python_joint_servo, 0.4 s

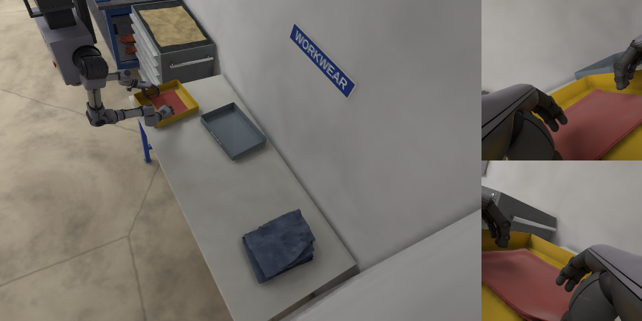R joints -13 -8 91 55 -32 -54, 425 -87 843, 32 41 -86, 87 23 44, 50, tips 15 14 124, 23 79 125, 5 79 125, -14 79 122, -35 80 109. L joints -13 -8 91 54 -32 -54, 425 86 845, 32 -41 -86, -87 24 -44, 50, tips 15 -14 124, 23 -79 125, 5 -79 126, -14 -80 122, -35 -80 109. Torso joints 626. Base. Camera -168 -1431 2415, 43 39 -81, 81 -56 16
right.servo_j([-0.225, -0.132, 1.580, 0.955, -0.551, -0.949])
right.gripper.move(0.050)
right.move_thumb(0.015, 0.014, 0.124)
right.move_index(0.023, 0.079, 0.125)
right.move_middle(0.005, 0.079, 0.125)
right.move_ring(-0.014, 0.079, 0.122)
right.move_little(-0.035, 0.080, 0.109)
left.servo_j([-0.225, -0.135, 1.590, 0.940, -0.561, -0.942])
left.gripper.move(0.050)
left.move_thumb(0.015, -0.014, 0.124)
left.move_index(0.023, -0.079, 0.125)
left.move_middle(0.005, -0.079, 0.126)
left.move_ring(-0.014, -0.080, 0.122)
left.move_little(-0.035, -0.080, 0.109)
torso.move(0.626)
base.move(0.000, 0.000, 0.000)

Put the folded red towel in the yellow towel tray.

right.servo_j([-0.236, -0.133, 1.597, 0.950, -0.556, -0.945])
right.move_little(-0.035, 0.079, 0.110)
left.servo_j([-0.235, -0.137, 1.600, 0.941, -0.562, -0.944])
left.move_thumb(0.015, -0.015, 0.124)
left.move_index(0.023, -0.079, 0.126)
left.move_middle(0.005, -0.079, 0.125)
left.move_little(-0.035, -0.080, 0.110)
